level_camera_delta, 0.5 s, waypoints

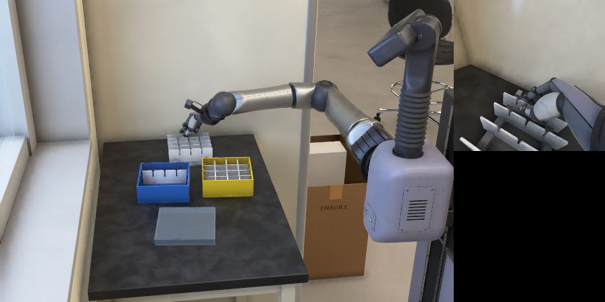R -134 805 1734, -57 82 -7, -13 0 99, 0, tips 13 34 104, 20 43 105, 5 43 104, -8 34 51. Base. Camera 845, 0 44 90, 100 0 0

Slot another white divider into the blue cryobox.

R500473499500501499500t502519492i497490496m499492496r500500498 B500500500
